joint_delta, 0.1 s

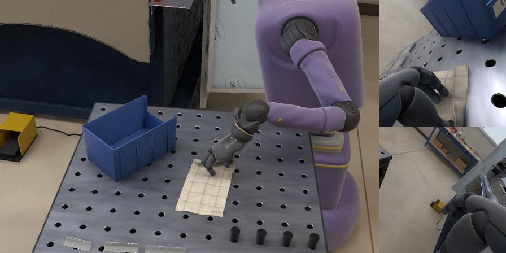R joints 125 3 -68 111 81 -115 103, 412 37 1049, 0 0 -100, 100 0 0, 83, tips 17 -11 104, 26 92 107, 7 92 107. L joints -43 50 74 109 62 -70 21, 314 684 818, 1 -2 -100, -76 -65 0, 39, tips 16 -13 105, 26 -67 107, 7 -67 107. Torso joints 180. Camera 217 1809 1815, 13 -79 -60, -98 -18 2

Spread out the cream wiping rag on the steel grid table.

R500500500500500500500500 L500491491519490501514500t500500500
